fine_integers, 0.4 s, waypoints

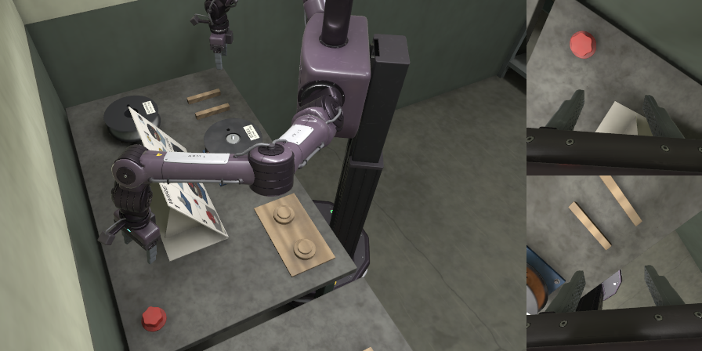R 432 -247 222, 0 0 -100, -4 -100 0, 75. L 496 553 216, 12 7 -99, 85 -53 7, 75. Base. Camera 127 1063 1173, 7 -63 -77, -99 -12 1
43168,-24715,22248,-31397,577,32,7548,49569,55341,21555,-27309,-15268,-2251,7475,0,0,0

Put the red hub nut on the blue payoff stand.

43170,-24710,22222,-31392,579,46,7548,47138,64710,8147,-27105,-15868,-91,7475,7,-1,-1
